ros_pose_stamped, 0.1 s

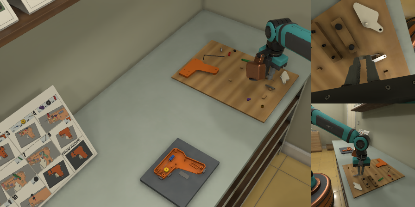R 647 -229 49, 0 0 -100, -100 -9 0, 14. Camera -65 717 1060, 60 -34 -73, -53 -85 -4
pose: {position: {x: 0.6469, y: -0.2293, z: 0.0488}, orientation: {x: 0.739, y: -0.674, z: 0.001, w: 0.003}}
gripper: {position: 0.0142}

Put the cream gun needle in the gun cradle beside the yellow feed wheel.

pose: {position: {x: 0.6427, y: -0.2085, z: 0.0715}, orientation: {x: 0.716, y: -0.698, z: -0.001, w: 0.003}}
gripper: {position: 0.0097}
